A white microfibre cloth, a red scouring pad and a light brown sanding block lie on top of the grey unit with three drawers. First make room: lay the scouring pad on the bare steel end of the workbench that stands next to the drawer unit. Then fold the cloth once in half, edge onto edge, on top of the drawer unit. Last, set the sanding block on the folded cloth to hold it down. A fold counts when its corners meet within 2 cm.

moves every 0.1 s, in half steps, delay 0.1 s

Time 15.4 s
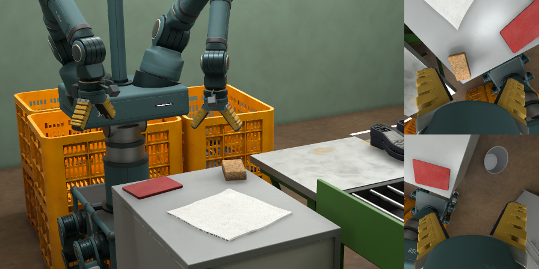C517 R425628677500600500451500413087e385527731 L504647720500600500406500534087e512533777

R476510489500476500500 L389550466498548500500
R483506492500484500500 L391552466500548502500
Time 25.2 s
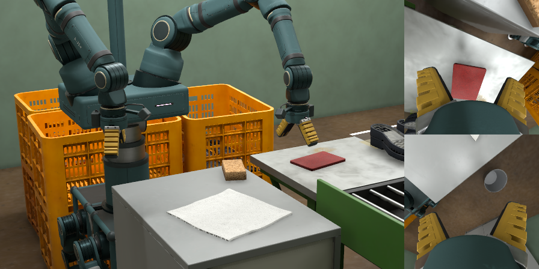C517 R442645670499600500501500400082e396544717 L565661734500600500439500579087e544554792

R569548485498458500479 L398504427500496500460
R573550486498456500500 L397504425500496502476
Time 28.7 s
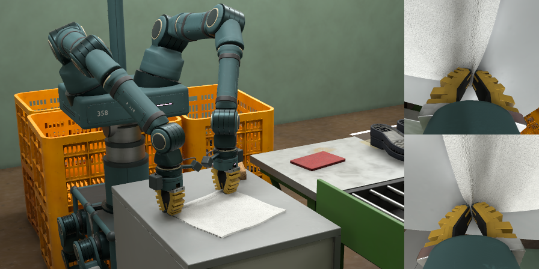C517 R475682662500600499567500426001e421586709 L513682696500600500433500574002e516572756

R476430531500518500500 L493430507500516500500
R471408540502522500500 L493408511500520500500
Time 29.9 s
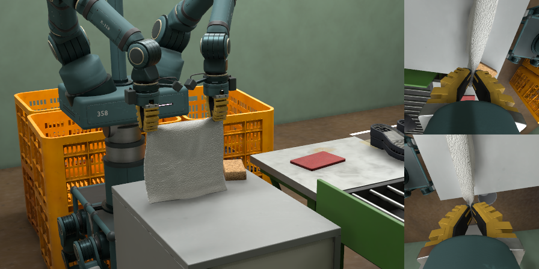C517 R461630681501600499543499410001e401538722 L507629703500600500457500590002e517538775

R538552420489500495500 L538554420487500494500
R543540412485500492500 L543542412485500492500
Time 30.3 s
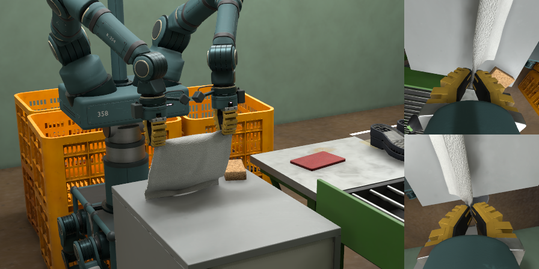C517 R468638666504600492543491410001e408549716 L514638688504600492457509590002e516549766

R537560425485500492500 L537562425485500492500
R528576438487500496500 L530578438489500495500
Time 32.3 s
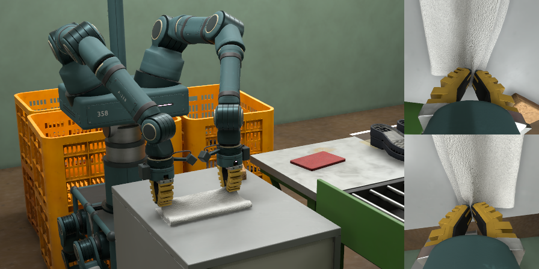C517 R470676662501600498544498410001e418579709 L515676684501600499456501590002e515579754

R495510509502500502540 L494510513502498502540
R497506506500500500540 L497506506502500502540
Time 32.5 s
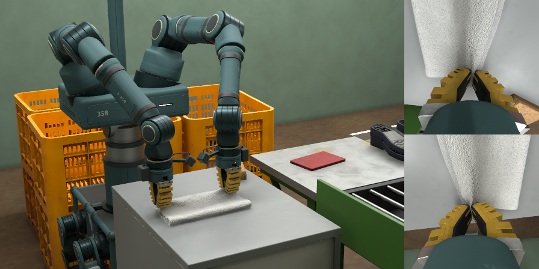C517 R469677663500600500544500410001e417579709 L514677686500600500456500590002e515579754

R498502502500500500540 L498502502500500500540
R500500500500500500540 L498500500500500500540
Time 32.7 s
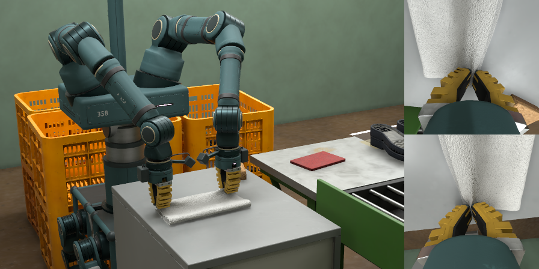C517 R469678664500600499544499410003e417579709 L514678687500600501456499590002e516579754

R500500500500500500533 L500500500500500500538
hold
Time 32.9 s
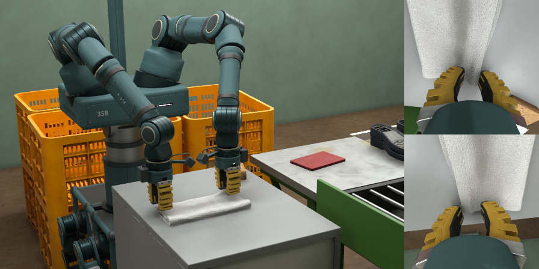C517 R469678664500600499544499410043e417579709 L514677686500600500456500590040e515579754

L500500500
hold
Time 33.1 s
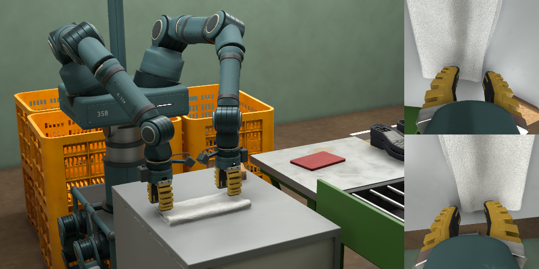C517 R469678664500600499544499410044e417579709 L514678687500600500456500590044e515579754

hold
R502482500 L500478500
R500462500500500500540 L501454504500498500540
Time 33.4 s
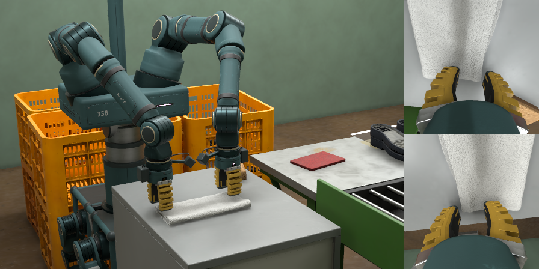C517 R469678664500600499544499410044e417579709 L514677687500600500456500590044e515579754

R492438501500500500540 L503430520500488500540e515438524
R480428501500500500540 L505426542500476500540
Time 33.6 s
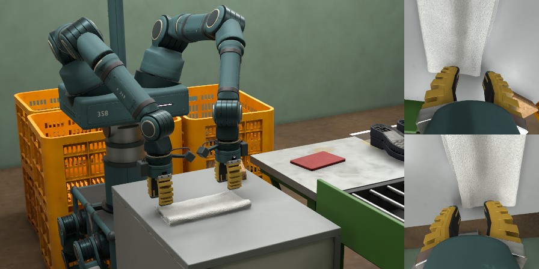C517 R469672664500600499544499410044e417576709 L514671687500600500454500589044e516575755

R460432501500500500540 L511450569500456500540
R438448502502500500540 L514480593500438500534
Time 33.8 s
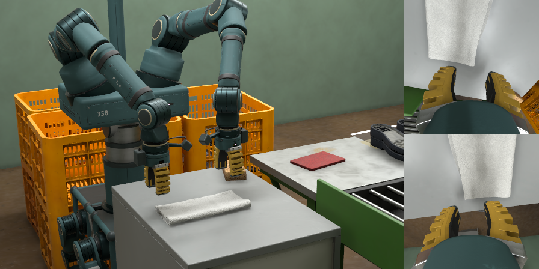C517 R466664664500600499544499410053e414570710 L515663693500600500444500583064e518567759

R424468502502500500523e436458500 L513502603502430500500
R417478501e434462503 L515506603502430500500
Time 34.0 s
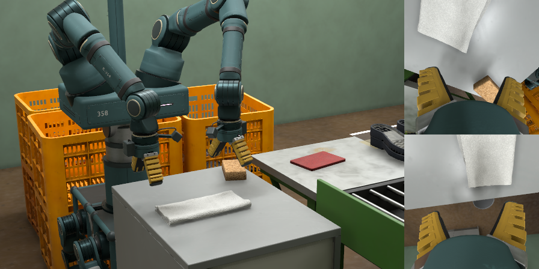C517 R458659664501600500544499410084e408563710 L517663703500600500426500567085e519558764

R416482503e436464506 L513508603500430500500
R416482503e441466508 L513508603500430500500
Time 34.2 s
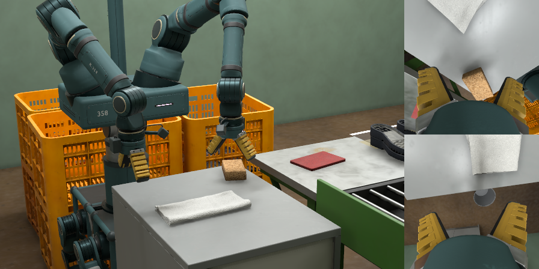C517 R450657664501600500544499410087e401559710 L518664714500600500411500545087e520551767

R426486502e449474509 L512508591500438502500
R439490500e459480509 L512506573500448502500
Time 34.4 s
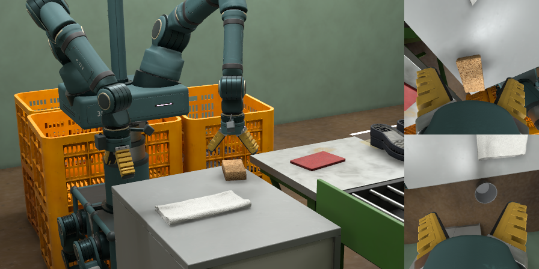C517 R441655665501600499544499410087e395555711 L520664725500600500402500521087e519546771

R454492502e469484508 L509506557502460500500
R468492502e476488505 L505504540502472500500
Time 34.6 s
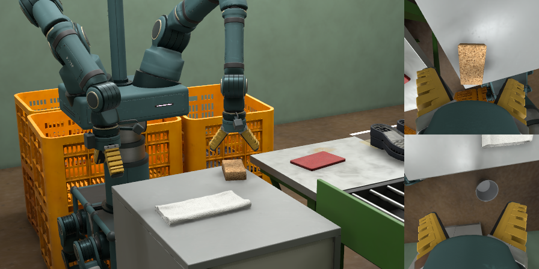C517 R435654665501600500544499410087e390553712 L521665733500600500400500503087e519543773

R482496500 L503502520500486500500
hold
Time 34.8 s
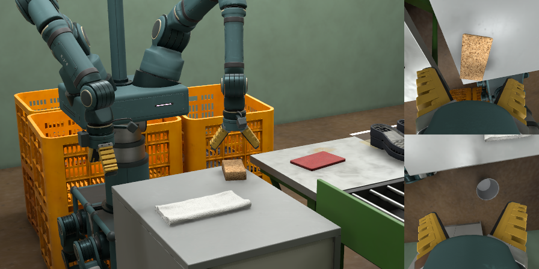C517 R432654665501600500544499410087e387551713 L521665736500600500400500494087e518541773

L500500500
hold
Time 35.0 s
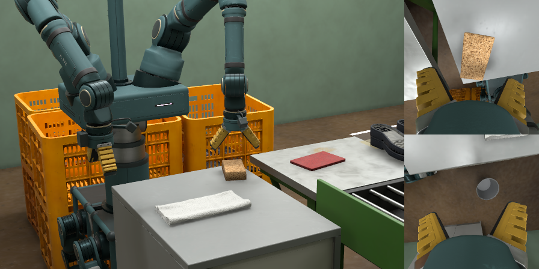C517 R431654665501600500544500410087e387551713 L522665737500600500400500494087e518541774

L498504498
L496528486
L493550475502498500500
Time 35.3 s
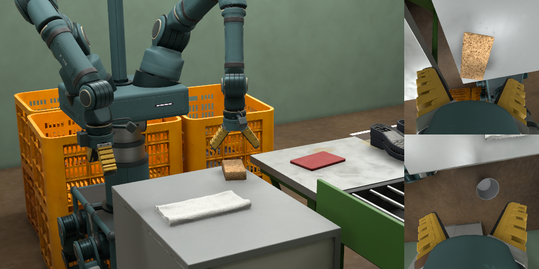C517 R431654665501600500544500410087e387551713 L521666737500600500400500494087e518541773

L493558479502496500500
L495554491
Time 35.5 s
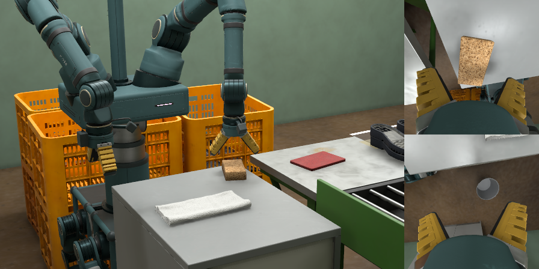C517 R431654665501600500544500410087e387551713 L521671734500600501400500493087e517546769

L500542498
L500532500
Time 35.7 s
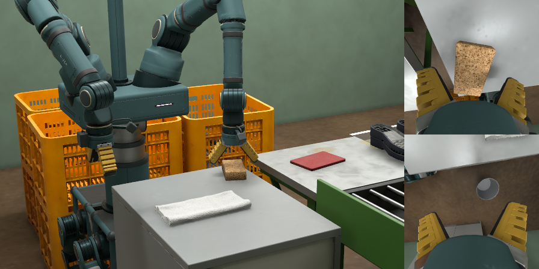C517 R431654665501600500544500410087e387551713 L520677733500600501400500492087e517550766

L500516500
hold
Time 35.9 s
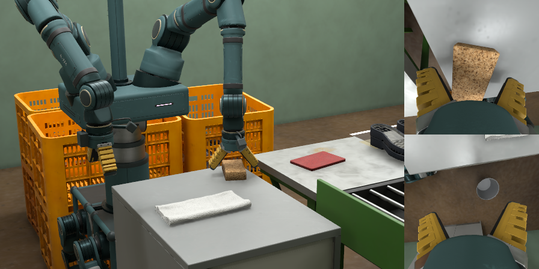C517 R431654665501600500544500410087e387551713 L520680733500600501400500492087e517553764

hold
L500500500500500500465
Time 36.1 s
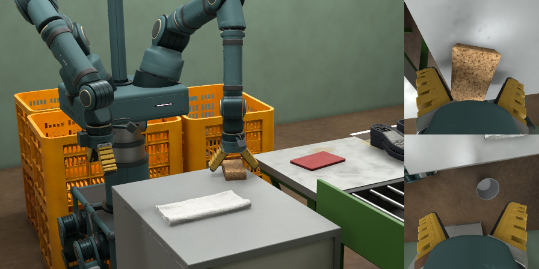C517 R431654665501600500544500410087e387551713 L520681733500600501400500492087e517554764

hold
hold
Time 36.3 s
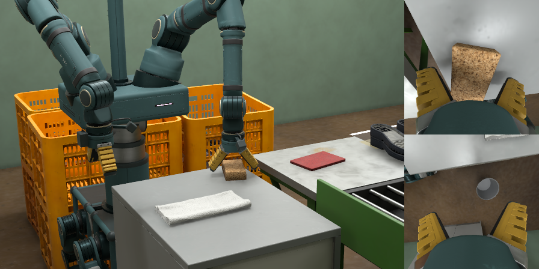C517 R431654665501600500544500410087e387551713 L520681733500600501400500492087e517554764

hold
hold
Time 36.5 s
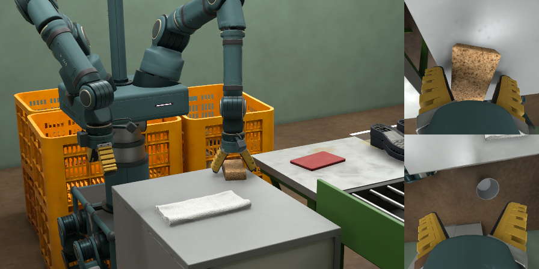C517 R431654665501600500544500410087e387551713 L520681733500600501400500492067e517554764

hold
hold
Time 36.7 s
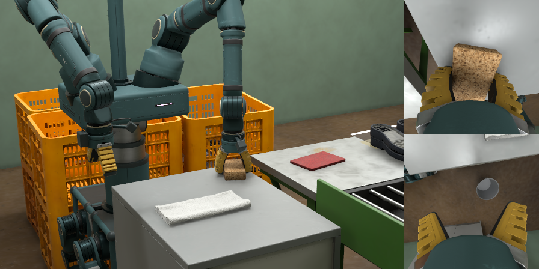C517 R431654665501600500544500410087e387551713 L520681733500600501400500492059e517554764

hold
L500474498
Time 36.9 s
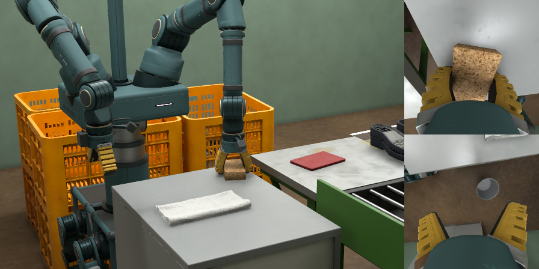C517 R431654665501600500544500410087e387551713 L520681733500600501400500492058e517554764

L499446494500504500500
L488424469500520500500
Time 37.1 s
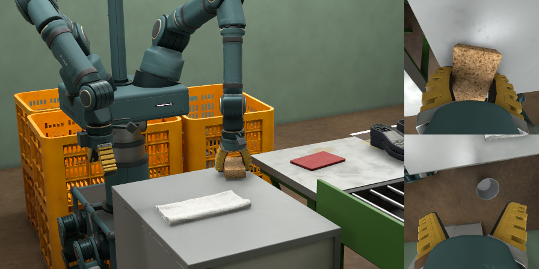C517 R432654665501600500544500410087e387551713 L520678732500600501400500493058e517552765

L476424441500538500500
L468450407500550500500
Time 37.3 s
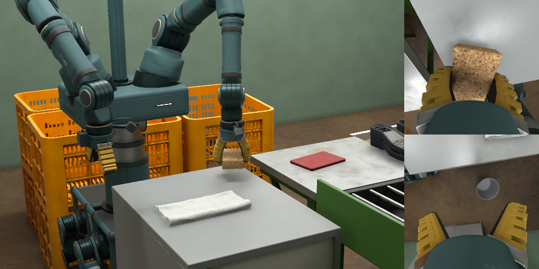C517 R431654665501600500544500410087e387551713 L518669728500600500400500502058e516547768

L461480388500556500500
L456498381500560500500
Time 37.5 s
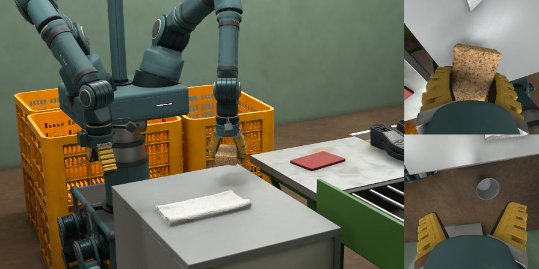C517 R431654665501600500544500410087e387551713 L514665718500600501402500522058e516546768

L456500381498560500500
L456500383498558500500
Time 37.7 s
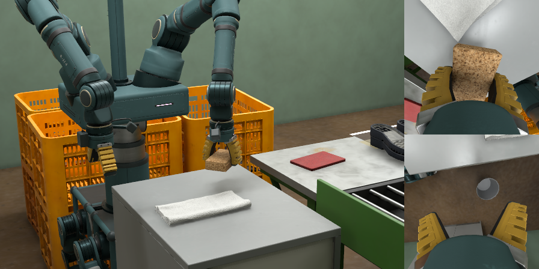C517 R431654665501600500544500410087e387551713 L510665705500600501410500543058e514552763

L459500384498558500500
L459502386498556500500
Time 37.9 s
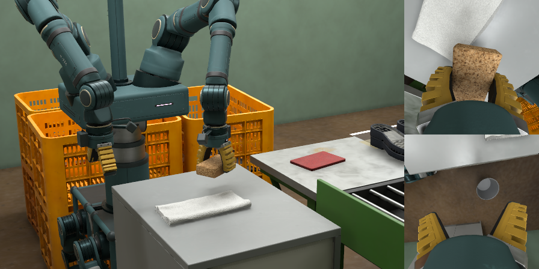C517 R431654665501600500544499410087e387551713 L505665692500600501421500562058e512560758

L460506392498552500500
L464522408498546498500
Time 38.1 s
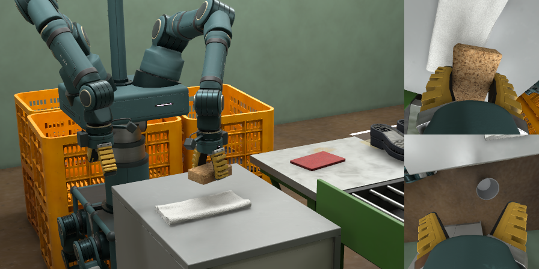C517 R431654665501600500544499410087e387551713 L501665680500600501435499576058e508569753

L473542429498538498500
L484552458498524500500
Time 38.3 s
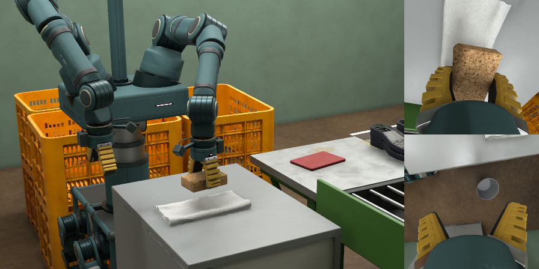C517 R431654665501600500544499410087e387551713 L497668671500600501449500586058e502580748

L493552479498510500500
L499542492
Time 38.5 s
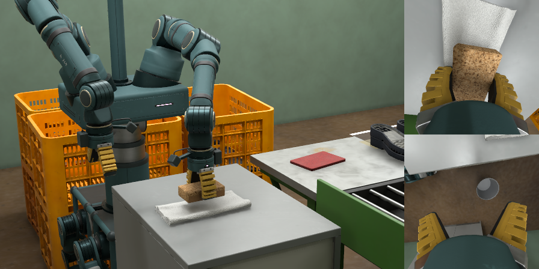C517 R431654665501600500544500410087e387551713 L496673668500600500455499589058e497590746

L500532498500500498525
L500516500
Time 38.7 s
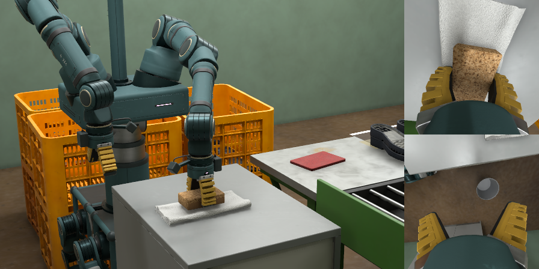C517 R431654665501600500544500410087e387551713 L495677667500600500455500589058e495595745

L500506500
hold
